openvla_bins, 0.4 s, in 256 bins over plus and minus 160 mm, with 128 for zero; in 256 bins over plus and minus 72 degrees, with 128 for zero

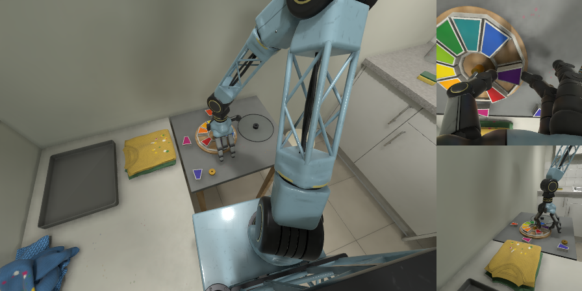R 11 -21 949, 1 56 83, 34 78 -53, 47, tips 0 -37 176, 30 95 176, 0 34 178, -30 95 176. Camera 824, 0 -56 -83

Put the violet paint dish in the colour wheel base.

129 131 132 128 128 128 54 128 128 128 128 128 128 128 128 128 128 128 128
